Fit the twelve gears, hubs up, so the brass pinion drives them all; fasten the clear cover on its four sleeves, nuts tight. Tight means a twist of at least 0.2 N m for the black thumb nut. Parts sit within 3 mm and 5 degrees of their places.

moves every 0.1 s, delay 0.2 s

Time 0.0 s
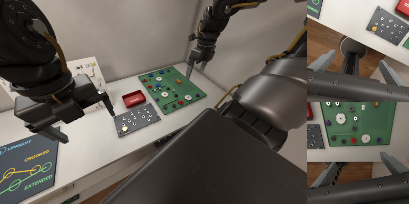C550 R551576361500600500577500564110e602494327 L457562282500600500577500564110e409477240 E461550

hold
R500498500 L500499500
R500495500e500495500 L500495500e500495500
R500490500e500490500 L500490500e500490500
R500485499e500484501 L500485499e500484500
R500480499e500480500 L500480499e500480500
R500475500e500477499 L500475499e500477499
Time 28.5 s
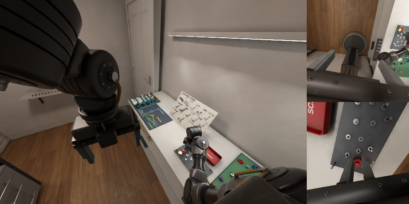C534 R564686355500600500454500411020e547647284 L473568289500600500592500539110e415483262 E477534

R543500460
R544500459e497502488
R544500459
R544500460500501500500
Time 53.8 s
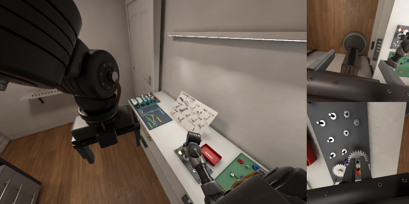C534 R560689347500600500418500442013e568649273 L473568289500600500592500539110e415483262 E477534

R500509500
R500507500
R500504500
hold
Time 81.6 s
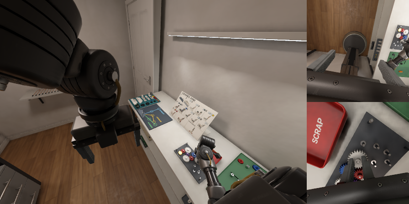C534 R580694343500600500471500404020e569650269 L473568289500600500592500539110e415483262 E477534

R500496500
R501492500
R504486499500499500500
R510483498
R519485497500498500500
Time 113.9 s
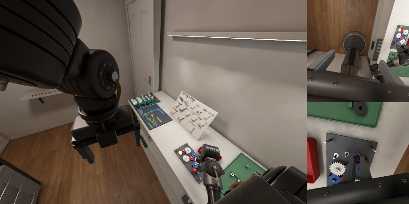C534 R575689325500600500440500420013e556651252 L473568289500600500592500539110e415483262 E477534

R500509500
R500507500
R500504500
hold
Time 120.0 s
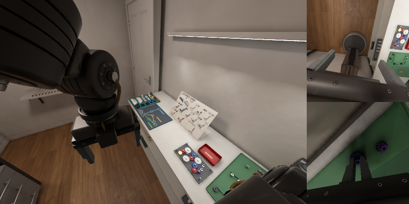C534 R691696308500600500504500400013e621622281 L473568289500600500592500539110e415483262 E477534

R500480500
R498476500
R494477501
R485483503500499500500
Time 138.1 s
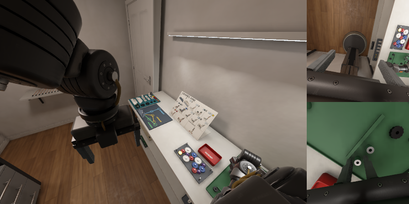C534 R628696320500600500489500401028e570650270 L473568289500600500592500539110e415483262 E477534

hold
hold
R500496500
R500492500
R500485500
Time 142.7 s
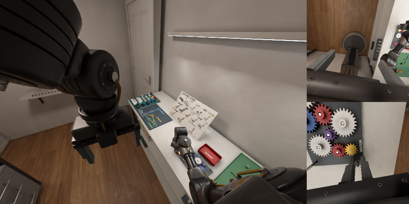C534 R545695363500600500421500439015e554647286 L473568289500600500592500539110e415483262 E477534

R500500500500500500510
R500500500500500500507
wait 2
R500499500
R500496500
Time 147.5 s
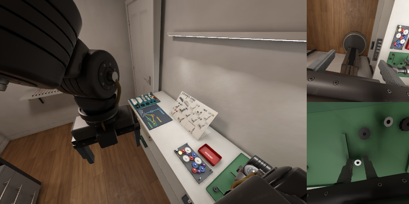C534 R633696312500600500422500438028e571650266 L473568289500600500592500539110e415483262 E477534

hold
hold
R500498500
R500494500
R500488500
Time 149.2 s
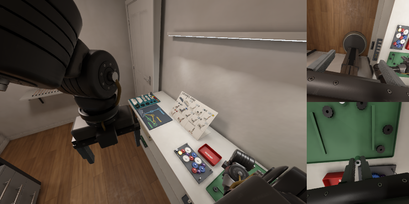C534 R605684313501600500422501437015e560651255 L473568289500600500592500539110e415483262 E477534

R447501503e484498482
R453501502e487498486
R463501501e491498490
R474502501e494499494
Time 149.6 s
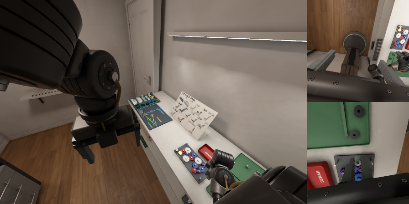C534 R582684314501600500423501437015e552651246 L473568289500600500592500539110e415483262 E477534

R486502501e497499497
R494502501e498500499
Re499499500
R499501500
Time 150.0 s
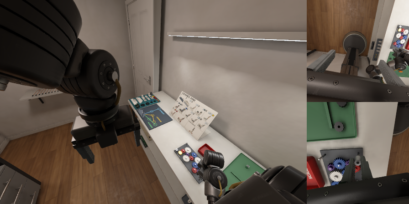C534 R572684314500600500423500437015e549650243 L473568289500600500592500539110e415483262 E477534

hold
hold
R501501499
R501502499
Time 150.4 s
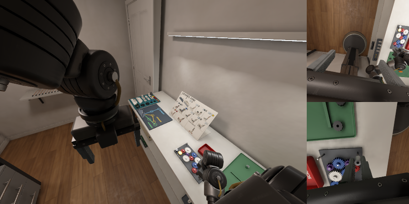C534 R572684314500600500423500437015e549650243 L473568289500600500592500539110e415483262 E477534

R500503499
R500504500
R500506500
R500509500
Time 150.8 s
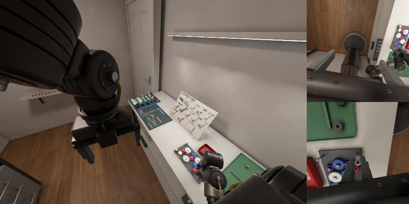C534 R572685314500600500423500437015e549650242 L473568289500600500592500539110e415483262 E477534

R500513500
R500515500
R500514500
R500512500
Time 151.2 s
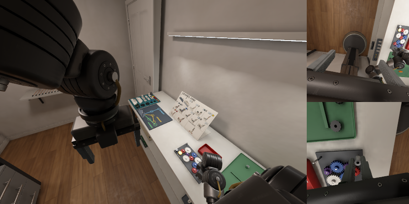C534 R572690314500600500423500437015e549650242 L473568289500600500592500539110e415483262 E477534

R500508500
R500505500
hold
hold
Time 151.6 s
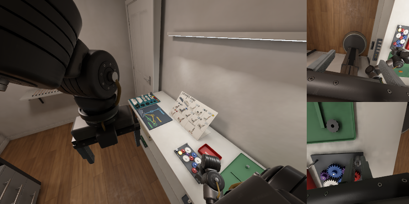C534 R572694314500600500423500437015e549650241 L473568289500600500592500539110e415483262 E477534

hold
R500500500500500500510
R500500500500500500507
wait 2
R500498500
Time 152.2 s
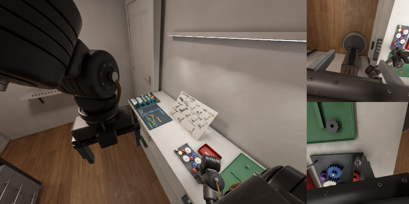C534 R572695314500600500423500437025e549650240 L473568289500600500592500539110e415483262 E477534

R500494500
R500489500
R500483500
R502482499
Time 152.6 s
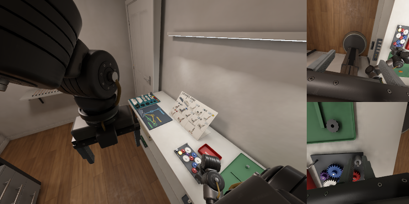C534 R572694314500600500423500437022e549650241 L473568289500600500592500539110e415483262 E477534

R506485497
R513491493499502500506
R521497489499504500500
R531500485500505500500
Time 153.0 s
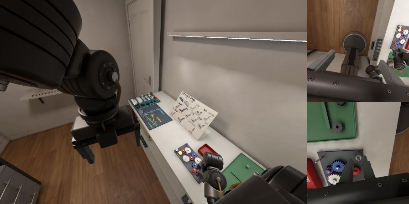C534 R573687314500600501423500437022e549650242 L473568289500600500592500539110e415483262 E477534

R541500481500507500500
R548500477500508499500
R553500475500509499500e505502507
R554500475500509499500
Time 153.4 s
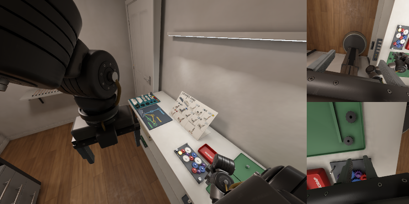C534 R585686308499600500418500442028e549650242 L473568289500600500592500539110e415483262 E477534

R554500475500509500500
R554500475499508500500
R551500476499508499500
R546502478499507499500
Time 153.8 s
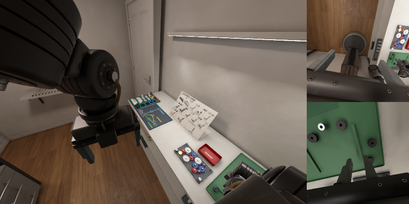C534 R607686298499600501412500453028e553651246 L473568289500600500592500539110e415483262 E477534

R538506482500506499500
R528509487500505499500
R518509492
R509506496499502499500
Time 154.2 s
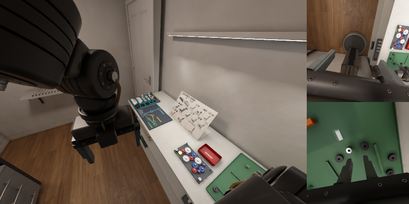C534 R623687290499600500408500461028e561651250 L473568289500600500592500539110e415483262 E477534

R504502498
R501501499500500500500
hold
hold
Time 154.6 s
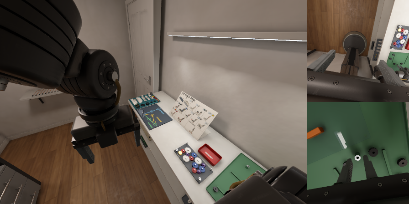C534 R630690287500600500406500465028e563651251 L473568289500600500592500539110e415483262 E477534

R500502500
R500505500
R500509500
R499512500
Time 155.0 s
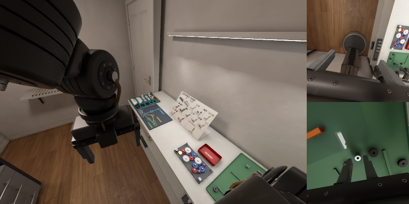C534 R630690287500600500406500465028e563651252 L473568289500600500592500539110e415483262 E477534

R499511500
R500508500
hold
hold
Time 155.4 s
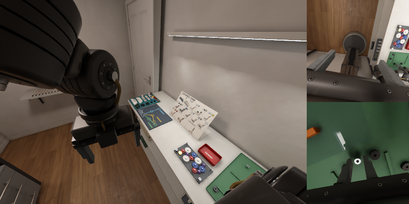C534 R630694287500600500406500465028e562651252 L473568289500600500592500539110e415483262 E477534

hold
R500500500500500500472
hold
hold
hold
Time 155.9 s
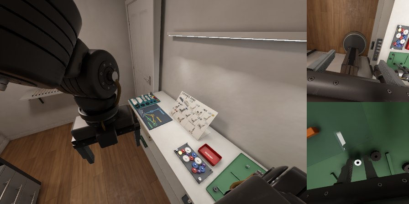C534 R630696287500600500406500465027e562651253 L473568289500600500592500539110e415483262 E477534

hold
hold
R500498500
R500494500
R500488500
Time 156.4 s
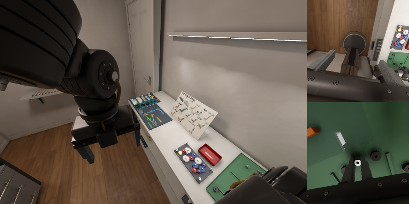C534 R630696287500600500406500465015e562651253 L473568289500600500592500539110e415483262 E477534

R499481500
R497477502
R494477507
R488483515
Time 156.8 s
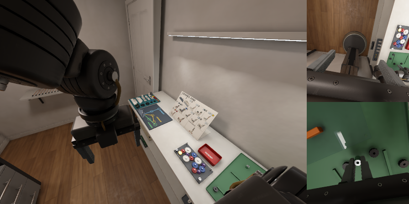C534 R630690287500600500406500465015e563651251 L473568289500600500592500539110e415483262 E477534

R481489523
R474495531
R468498538500501500500e494501506
R464500543
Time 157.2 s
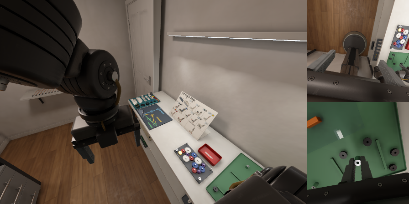C534 R624684294500600500406500465015e564651250 L473568289500600500592500539110e415483262 E477534

R462500545
R463500544
R465500543
R470500538501501501500
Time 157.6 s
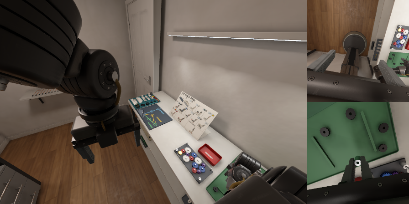C534 R612683309501600499406501466015e564651253 L473568289500600500592500539110e415483262 E477534

R476500530
R483501521
R489502513
R494501506
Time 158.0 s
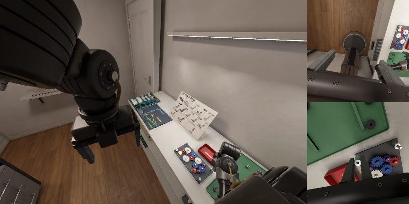C534 R598684325500600500406500466015e564651258 L473568289500600500592500539110e415483262 E477534

R498500502
hold
hold
R501502500
R501504500
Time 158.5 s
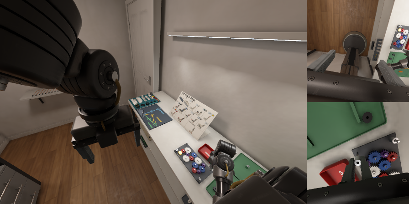C534 R596684328500600500406500466015e564651261 L473568289500600500592500539110e415483262 E477534

R501504500
R500504500
R500506500
R500510499
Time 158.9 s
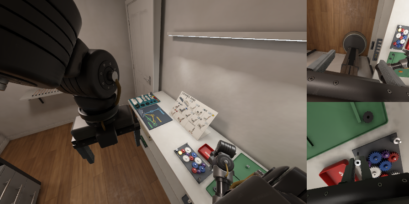C534 R596685328500600500406500466015e564651260 L473568289500600500592500539110e415483262 E477534

R500513499
R500515500
R500514500
R500512500
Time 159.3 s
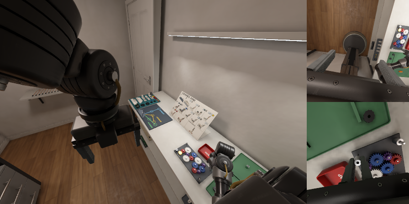C534 R596688328500600500406500466015e563651260 L473568289500600500592500539110e415483262 E477534

R500508500
R500505500
hold
hold
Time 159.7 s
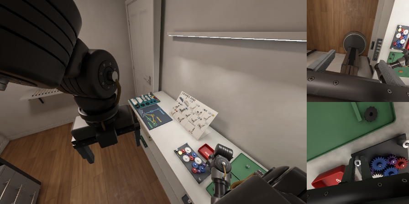C534 R596694328500600500406500466015e562651259 L473568289500600500592500539110e415483262 E477534

hold
R500500500500500500510
R500500500500500500507
hold
hold
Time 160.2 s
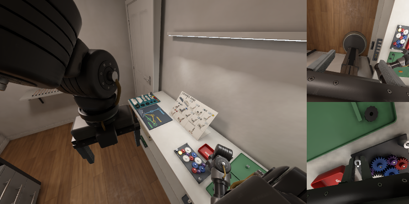C534 R596694328500600500406500466020e562651259 L473568289500600500592500539110e415483262 E477534

R500498500
R500495500
R500489500
R500482499
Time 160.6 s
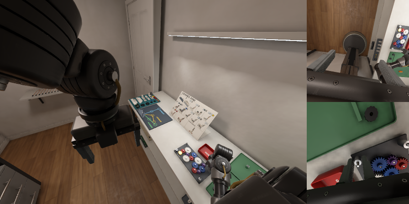C534 R596694328500600500406500466022e562651259 L473568289500600500592500539110e415483262 E477534

R501481500
R504485500
R510491501500500500506
R518496502
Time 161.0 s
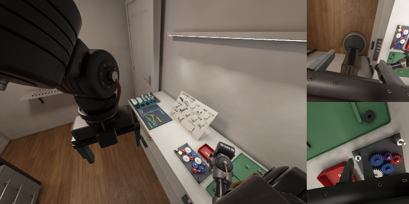C534 R597688328500600500406500466022e564651260 L473568289500600500592500539110e415483262 E477534

R529499502
R540500503
R550499504e517495524
R555499505500499500500
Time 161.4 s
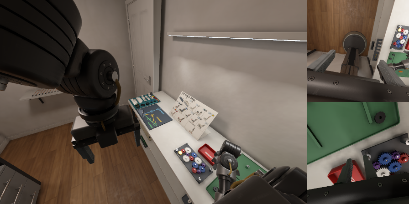C534 R606686329500600500406500466028e567651263 L473568289500600500592500539110e415483262 E477534

R559500505
R560500505
R560499504
R560499505
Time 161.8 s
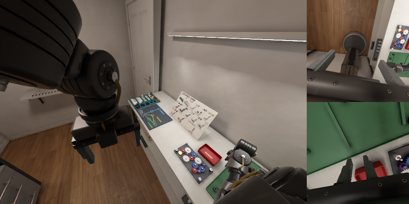C534 R628686330499600500406499465028e575648273 L473568289500600500592500539110e415483262 E477534

R557499504
R551499504
R541502503
R531506502
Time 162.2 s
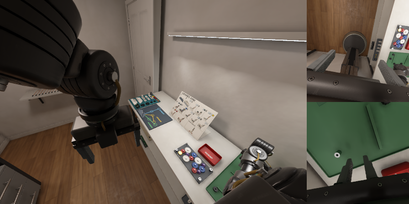C534 R651686332499600500406499465028e590642283 L473568289500600500592500539110e415483262 E477534

R520508501500499499500
R511508501
R504506500
hold
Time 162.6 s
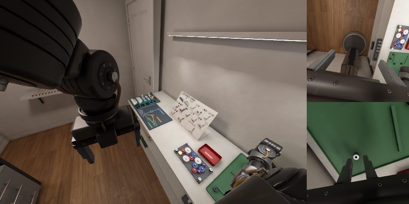C534 R663689333499600500406499465028e599635288 L473568289500600500592500539110e415483262 E477534

R500501499
hold
R500500500
hold
R500502500
R500505500
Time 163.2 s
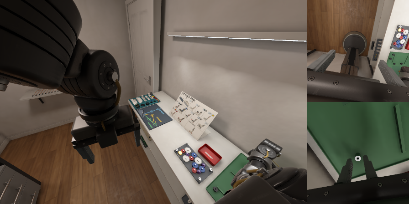C534 R664690333500600500407500464028e600635289 L473568289500600500592500539110e415483262 E477534

R500510500
R499512500
R499511500
R500508500
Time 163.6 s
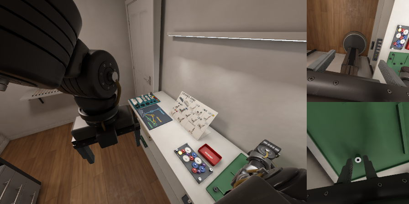C534 R664693333500600500407500464028e600635289 L473568289500600500592500539110e415483262 E477534

hold
hold
hold
R499500500500500500472
